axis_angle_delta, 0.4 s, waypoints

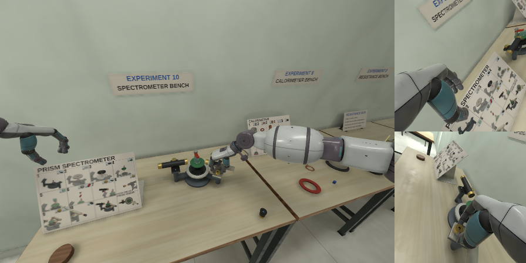R 661 -211 1006, -2 0 -100, 49 87 -1, 8, tips 18 40 153, 26 82 155, 9 56 87. L 663 517 1207, 0 0 -100, -94 34 0, 52, tips 21 -22 153, 33 -94 154, 9 -95 154. Base. Head -9 29. Camera 145 -14 1555, 87 -13 -48, -15 -99 0

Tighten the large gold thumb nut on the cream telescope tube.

right position: -0.1 0.0 0.0; rotation: -0.97 0.25 -0.02 0.1; gripper: 1.7; thumb: 0.3 -0.6 0.0; index: -0.1 0.5 0.0; middle: 0.0 0.0 0.0
left position: 0.0 0.0 0.0; gripper: 5.2; thumb: 0.0 0.1 0.0; middle: 0.0 -0.1 0.0
base: 0.0 0.0 0.0
head: -0.1 0.0
